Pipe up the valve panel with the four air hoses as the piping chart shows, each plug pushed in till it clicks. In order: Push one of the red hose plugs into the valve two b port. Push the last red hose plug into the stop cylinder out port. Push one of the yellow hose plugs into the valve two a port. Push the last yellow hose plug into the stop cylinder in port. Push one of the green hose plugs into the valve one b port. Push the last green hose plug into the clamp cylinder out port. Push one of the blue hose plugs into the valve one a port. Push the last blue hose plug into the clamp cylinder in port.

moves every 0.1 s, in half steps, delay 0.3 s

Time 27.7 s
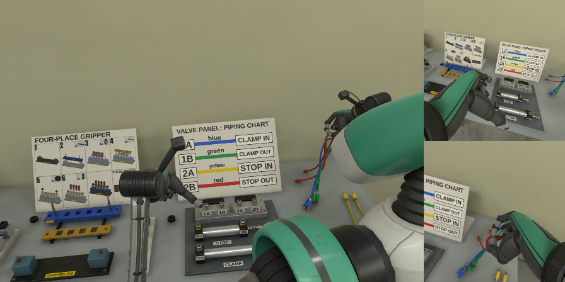C527 R599636523452588501501499600000t519537607i522552608m506545563r490543556l478542551e654637433 L478620420554576535555500416072t515512623i515394624m506456574r490460567l479461560e466650328

R487416521501508515500
R487420521500508513500
R486426523501506511500
R486432523501504511500
R489442520501504511500
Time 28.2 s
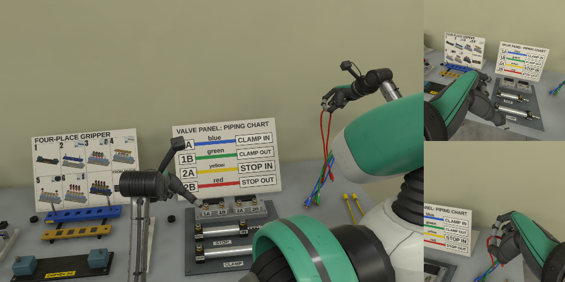C527 R596616528442582504506499600000t519537607i522552608m506545563r490543556l478542551e648629439 L478620420554576535555500416072t515512623i515394624m506456574r490460567l479461560e466650328

R493452515501504509500t500507496i498495497
R494462511502504507500t499505497i497496498m500500501
R497470508501504504500m500500502r500499501l500499501
R499480504
R499490502i501496497m500500502r500499502l500499502
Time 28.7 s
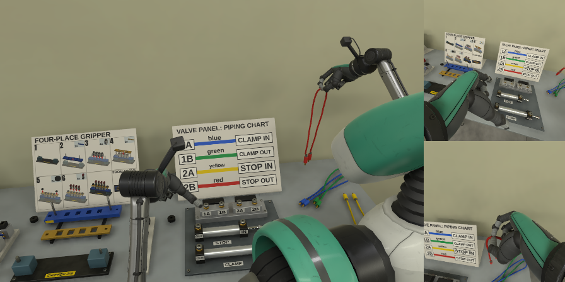C527 R593599534435576507510500599000t518537607i522552608m506545563r490543556l478542551e641617443 L478620420554576535555500416072t515512623i515394624m506456574r490460567l479461560e466650328

R499496502502500501500
R500498500l501500501
Rm500500501
hold
hold
